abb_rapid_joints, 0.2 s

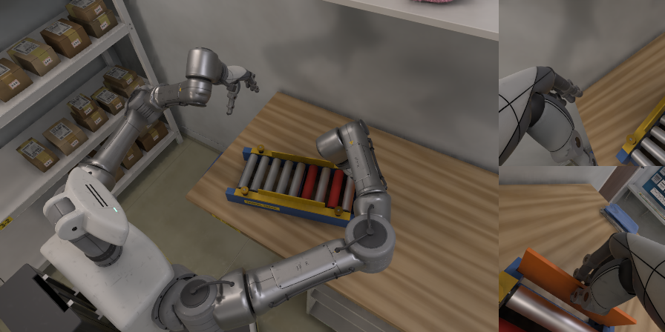R joints 83 58 -77 80 -119 98 -72, 699 -340 107, 0 0 -100, 33 -95 0, 0, tips 17 41 134, 27 56 135, 6 57 136, -12 57 132. L joints 82 37 -38 111 59 -116 72, 641 67 348, 0 0 -100, -100 0 0, 104, tips 9 10 133, 25 -112 135, 7 -113 135, -11 -113 131. Torso joints 627. Base. Camera 59 -505 1103, 41 43 -80, 59 -80 -12
T_ROB_R: MoveAbsJ [82.6,58.2,-76.9,79.8,-118.8,98.5,-72.3], vmax, fine, tool0;
T_ROB_R: g_MoveTo 0.0;
T_ROB_R: Set_thumb [16.9,40.6,134.2];
T_ROB_R: Set_index [26.6,56.3,134.5];
T_ROB_R: Set_middle [5.7,56.7,135.6];
T_ROB_R: Set_ring [-11.6,56.5,131.6];
T_ROB_L: MoveAbsJ [82.3,36.6,-38.3,110.7,59.4,-115.9,71.9], vmax, fine, tool0;
T_ROB_L: g_MoveTo 103.7;
T_ROB_L: Set_thumb [8.8,9.9,133.1];
T_ROB_L: Set_index [24.9,-112.5,134.8];
T_ROB_L: Set_middle [6.5,-112.6,135.3];
T_ROB_L: Set_ring [-11.4,-113.2,131.3];
Set_torso [627.2];
Set_base [0.0,0.0,0.0];

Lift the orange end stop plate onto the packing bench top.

T_ROB_R: MoveAbsJ [83.6,58.6,-76.6,79.6,-118.1,99.3,-73.0], vmax, fine, tool0;
T_ROB_R: Set_thumb [21.8,80.0,112.4];
T_ROB_R: Set_index [20.3,37.3,124.9];
T_ROB_R: Set_middle [5.5,44.2,129.0];
T_ROB_R: Set_ring [-11.3,49.8,128.5];
